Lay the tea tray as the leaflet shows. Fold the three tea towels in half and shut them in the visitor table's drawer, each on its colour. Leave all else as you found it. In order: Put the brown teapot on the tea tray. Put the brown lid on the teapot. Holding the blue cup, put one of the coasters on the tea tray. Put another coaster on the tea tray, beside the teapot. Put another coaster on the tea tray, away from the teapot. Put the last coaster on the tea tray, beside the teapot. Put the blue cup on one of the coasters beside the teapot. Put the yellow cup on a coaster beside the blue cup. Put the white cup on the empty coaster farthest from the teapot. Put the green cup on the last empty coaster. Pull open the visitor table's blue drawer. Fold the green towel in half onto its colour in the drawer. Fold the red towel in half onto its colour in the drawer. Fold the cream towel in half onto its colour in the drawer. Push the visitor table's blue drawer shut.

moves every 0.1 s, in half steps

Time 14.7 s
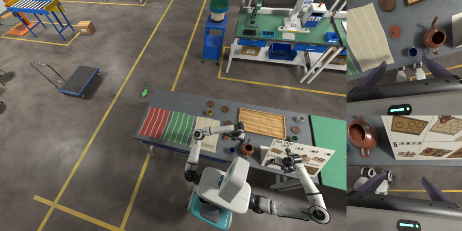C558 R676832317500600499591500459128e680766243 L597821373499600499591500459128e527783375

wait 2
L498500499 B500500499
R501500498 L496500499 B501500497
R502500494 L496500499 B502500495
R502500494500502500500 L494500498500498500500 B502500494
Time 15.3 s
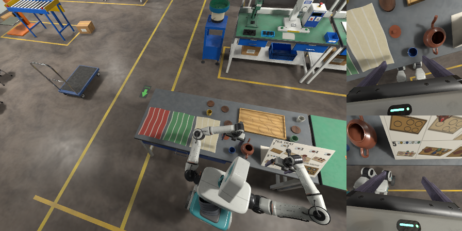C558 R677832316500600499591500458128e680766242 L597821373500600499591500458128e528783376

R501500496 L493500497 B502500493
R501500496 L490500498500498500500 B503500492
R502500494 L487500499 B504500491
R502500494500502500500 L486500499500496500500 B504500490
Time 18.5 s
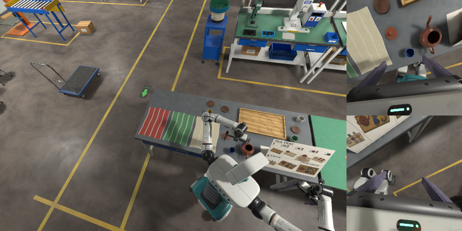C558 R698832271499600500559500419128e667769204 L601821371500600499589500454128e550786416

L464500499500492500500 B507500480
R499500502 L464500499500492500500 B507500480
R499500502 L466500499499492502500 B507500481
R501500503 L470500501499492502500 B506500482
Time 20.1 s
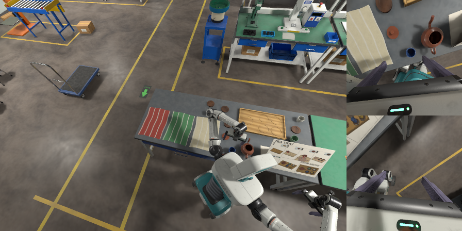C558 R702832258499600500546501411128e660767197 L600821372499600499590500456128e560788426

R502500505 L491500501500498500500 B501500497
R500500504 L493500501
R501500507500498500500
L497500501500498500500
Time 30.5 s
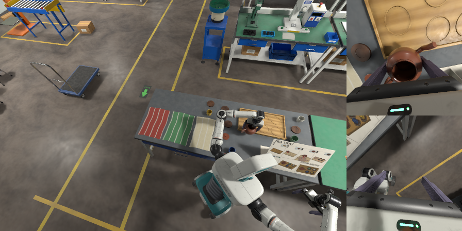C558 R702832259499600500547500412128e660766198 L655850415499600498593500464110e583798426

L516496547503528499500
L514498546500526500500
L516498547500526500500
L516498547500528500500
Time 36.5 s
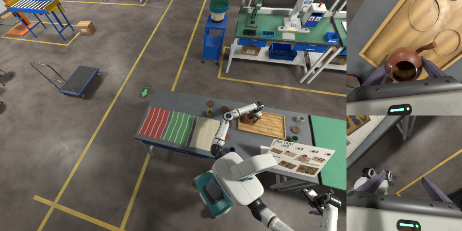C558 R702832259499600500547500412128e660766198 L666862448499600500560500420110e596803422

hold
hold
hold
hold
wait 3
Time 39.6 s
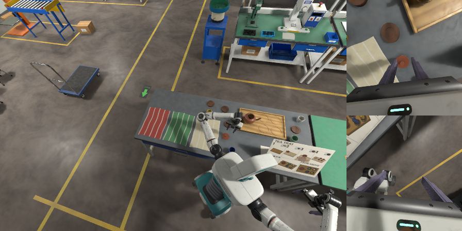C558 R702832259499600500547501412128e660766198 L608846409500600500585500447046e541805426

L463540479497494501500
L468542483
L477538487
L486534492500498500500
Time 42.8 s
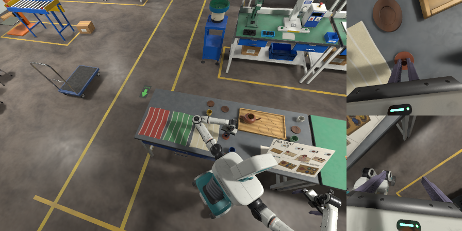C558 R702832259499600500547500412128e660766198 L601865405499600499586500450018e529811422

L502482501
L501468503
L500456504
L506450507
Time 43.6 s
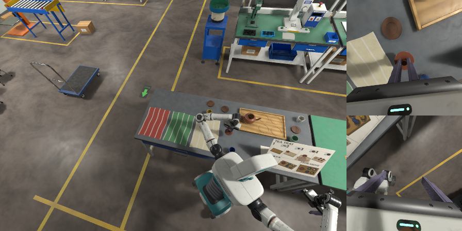C558 R702832259499600500547500412128e660766198 L607847410499600499586500450018e538807426

L551444535e556464511
L557450536
L559462536
L564474539
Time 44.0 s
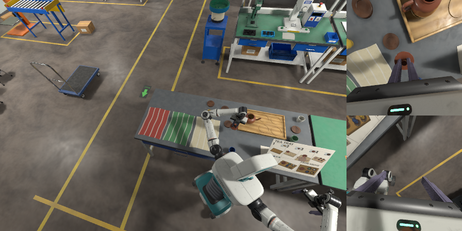C558 R702832259499600500547500412128e660766198 L619836418499600498586500450018e551800428

L567484542
L568492545e553472497
L569496547e554468494
L572496546e559472491
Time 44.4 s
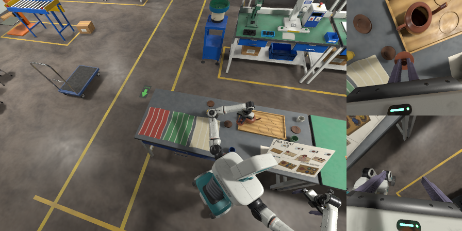C558 R702832259499600500547500412128e660766198 L634833427499600498586500450018e565794428

L571500548e563472488
L573500549e566480485
L574500547e572484481
L570500545
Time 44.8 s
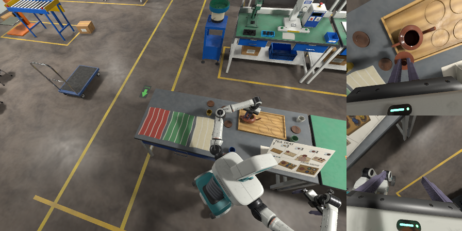C558 R702832259499600500547500412128e660766198 L650833438499600498586500450018e581789424

L565500543
L557504536
L547510527
L535514520
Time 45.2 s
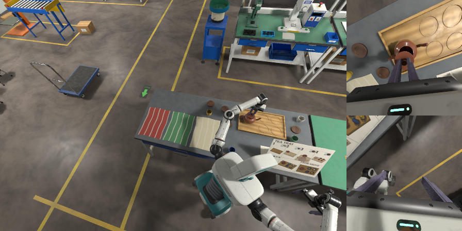C558 R702832259499600500547500412128e660766198 L663834445499600498586500450018e596788418

L525516514
L513516510
L507518505
L504516501
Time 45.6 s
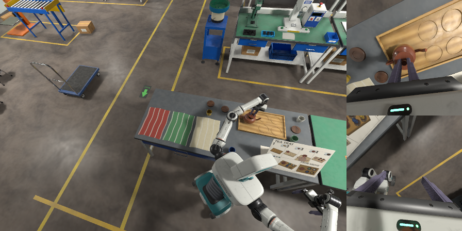C558 R702832259499600500547500412128e660766198 L666838448499600499586500450018e601790416

L502512501
hold
hold
hold
L498502499
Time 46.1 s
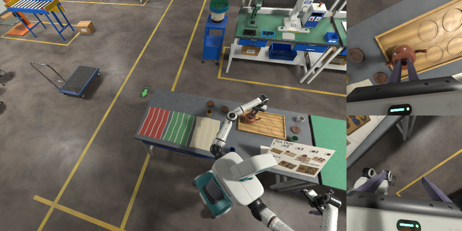C558 R702832259499600500547500412128e660766198 L666839448499600499586500450018e600790417

L498504499
L498506499
L497506497
L497504497
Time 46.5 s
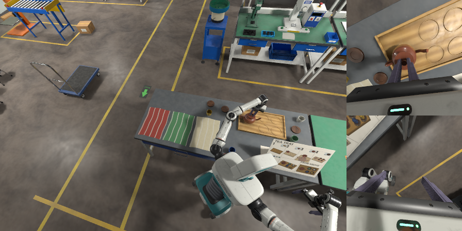C558 R702832259499600500547500412128e660766198 L666840447499600499586500450018e599791418

L498504499
L500506500
L499508502
L497508501
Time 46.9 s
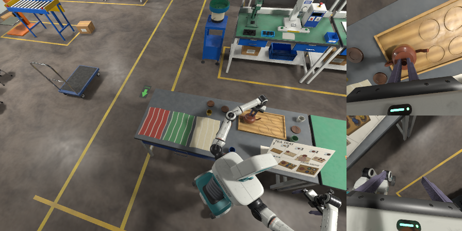C558 R702832259499600500547500412128e660766198 L666842447499600499586500450018e598792418

L497506501
L500506500
L501506498
L500506500
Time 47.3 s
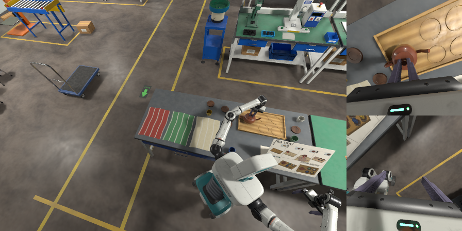C558 R702832259499600500547500412128e660766198 L665843447499600499586500450018e598792419

L499506502
L499508502
L500500500
hold
hold
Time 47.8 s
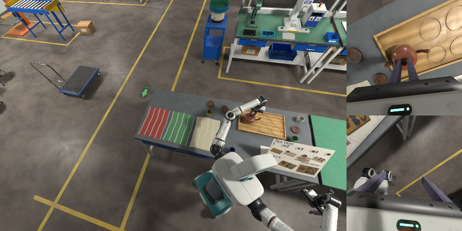C558 R702832259499600500547500412128e660766198 L665843447500600499586500450018e598792419

hold
hold
hold
L499500502500500500527
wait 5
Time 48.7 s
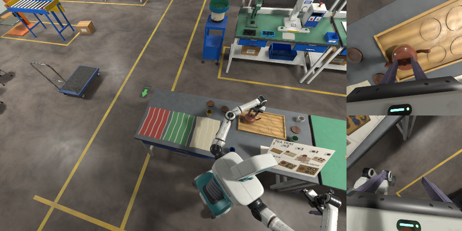C558 R702832259499600500547500412128e660766198 L665843448499600499586500450045e598793419

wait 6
L500494500
L500484500500500500503
L497472497
L491464494500500500507
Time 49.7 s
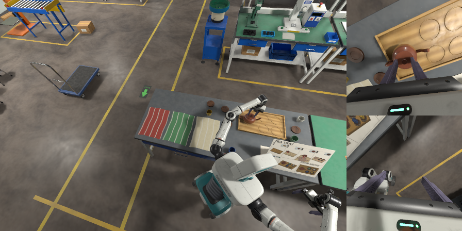C558 R702832259499600500547500412128e660766198 L665840447499600499586500450045e598791418

L482464486
L467468474499500502510
L451476461
L440484450500498500505
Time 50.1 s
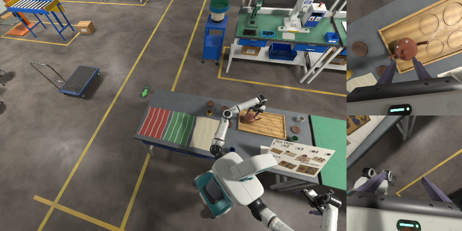C558 R702832259499600500547501412128e660766198 L658833442499600499586501450059e590788421

L444494441498496499500
L451500433497496501505
L457506425497494501500
L457508418497492501504
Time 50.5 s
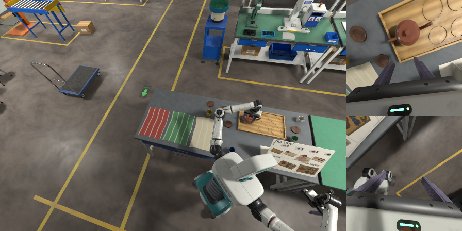C558 R702832259499600500547501412128e660766198 L647833427500600500588500453069e576790426

L454508417497490501500e461502506
L454510417497490501505e464500505
L455512418497492501500e471502503
L458512416497492501505e478500502
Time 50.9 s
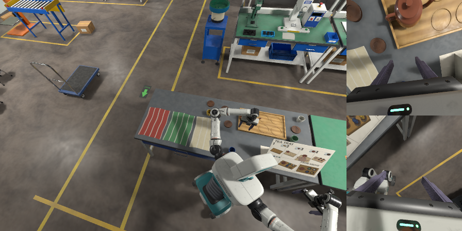C558 R702832259499600500547500412128e660766198 L637835409500600500591500459078e567791427

L456510416497490501500
L453508419497490501504
L457510425497492501500
L466510435497492501500
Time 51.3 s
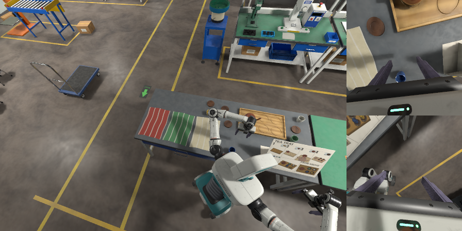C558 R702832259499600500547500412128e660766198 L627837392500600500594500465087e564790427

L474508451
L483506467497498501500
L491502484497498501500
L498500495497498501504
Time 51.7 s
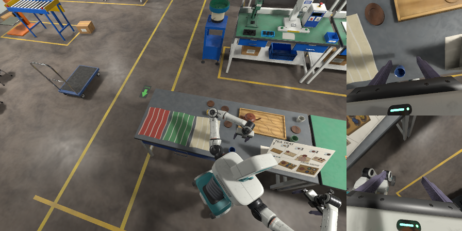C558 R702832259499600500547500412128e660766198 L623838384500600499595500468087e564790427

hold
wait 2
L500500500500500500497
hold
hold
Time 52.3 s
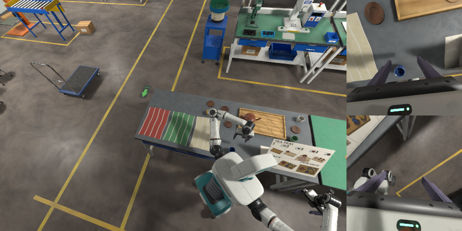C558 R702832259499600500547500412128e660766198 L623838384500600499595500469091e564790427

B496500500
B483500500
B468500500
B457500500
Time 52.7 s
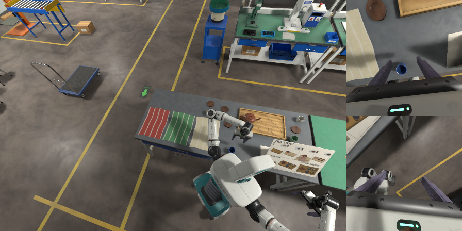C558 R696832256499600500547500412128e654766195 L617838381499600498595500469088e558790423

B454500501
B461500501
L502500501 B475500500
hold
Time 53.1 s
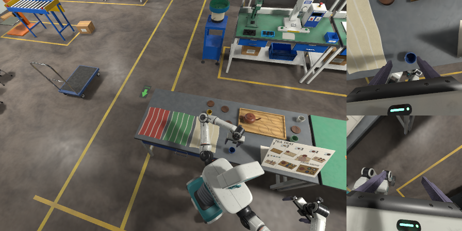C558 R681832248500600500547500412128e639766187 L601838372500600499595500469088e543790415

hold
hold
hold
hold
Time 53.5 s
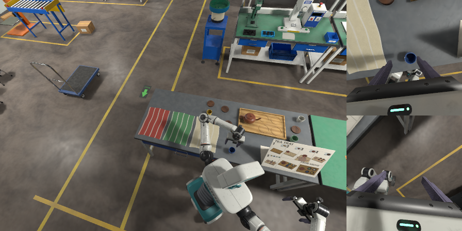C558 R682832248499600500547500412128e639766187 L602838373500600499595500469088e543790415

hold
L503506497
L507514494500500500503
L511524489
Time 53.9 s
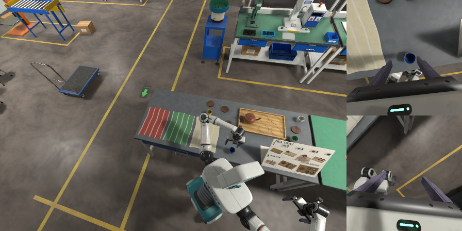C558 R681832248499600500547500412128e639766187 L603840372500600499595500469088e544790415

L516532483500500500497
L518540481
L518546481500500500492
L512548486
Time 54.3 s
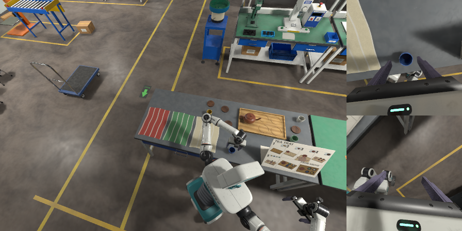C558 R681832248499600500547500412128e639766187 L607850368499600499595501469085e550792416

L506548490500502500491
L502544494
L501540498e499512504
L498536499e497506501
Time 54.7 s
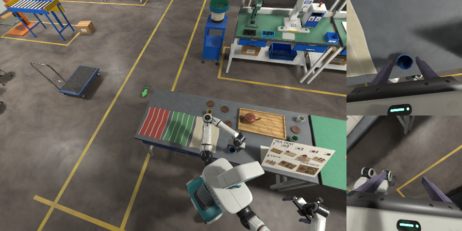C558 R681832248499600500547500412128e639766187 L607859367499600499595501468082e551795416

L499532497e499508502
L499522497501500498503
L500512500
hold
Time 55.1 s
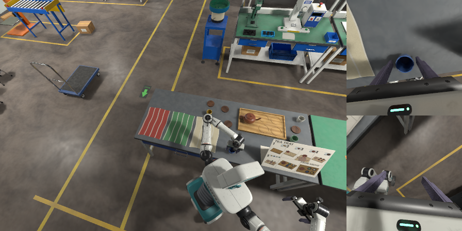C558 R681832248499600500547500412128e639766187 L607864366500600499595500468082e551797416

hold
L502500501500500500495
hold
L500500500
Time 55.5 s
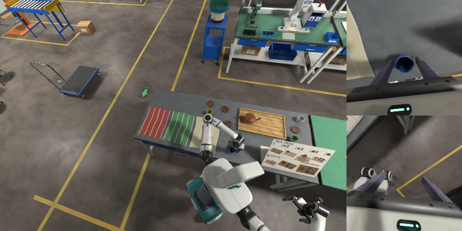C558 R681832248499600500547500412128e639766187 L607864367500600499595500468080e551797416

hold
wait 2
L500500500500500500460
hold
hold
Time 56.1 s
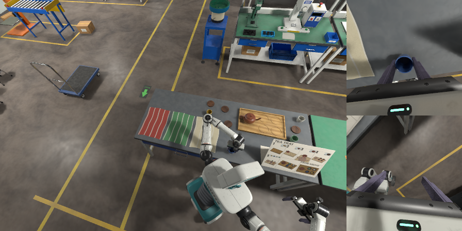C558 R681832248499600500547500412128e639766187 L607864366500600499595500468056e551797416

hold
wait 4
L500492500
L500480500
L500464500
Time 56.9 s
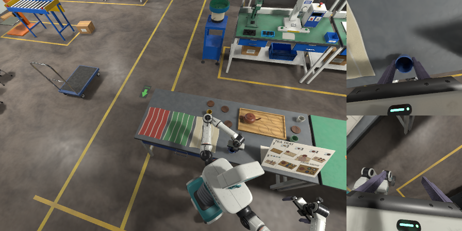C558 R681832248499600500547500412128e639766187 L607862367500600499595500468056e551796416

L500452500
L498446506
L494444510499504502500
L484448528499510502500
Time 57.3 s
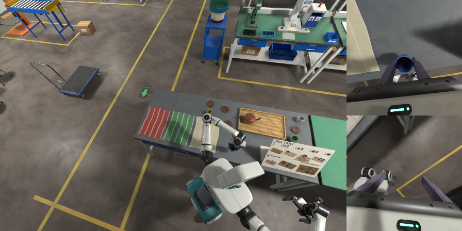C558 R681832248499600500547500412128e639766187 L607850368500600499594500467056e550792416

L473456545500514500500
L463460561500518500500
L457464569502522501500
L455464575502524501500e431518500
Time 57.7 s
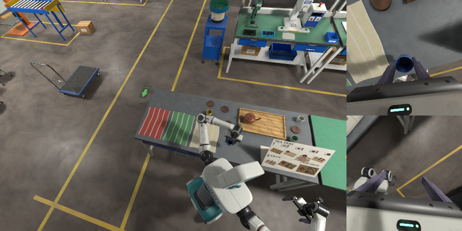C558 R681832248499600500547501412128e639766187 L599841380500600499589500454056e537795417

L454464578502524501500e435514496
L453466574501522503500
L453468569501522503500e451514493
L460472557502518501500e453496488
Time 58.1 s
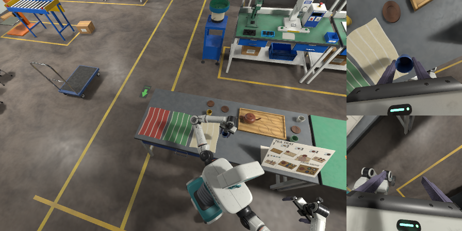C558 R681832248499600500547501412128e639766187 L589833397499600498579500439056e524799415

L467478545502514501500e457482485
L472482538502514501500e463482485
L478484534502512501500e471482486
L483484527502508501500e479480487
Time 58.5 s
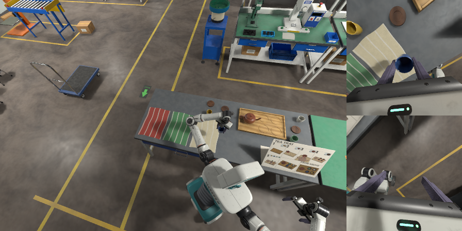C558 R681832248499600500547501412128e639766187 L582829405499600499572500431056e515795412

L489488517502504501500e488488493
Le496498499
hold
hold
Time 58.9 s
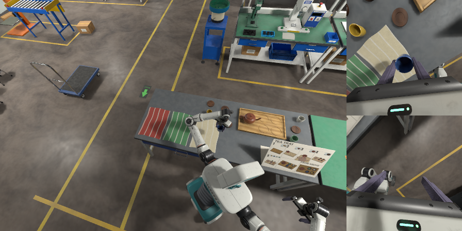C558 R681832248499600500547500412128e639766187 L581827408499600500571500429056e514794411

hold
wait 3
R500498496502504501500
R499496491504508501500
R498494488506510500500
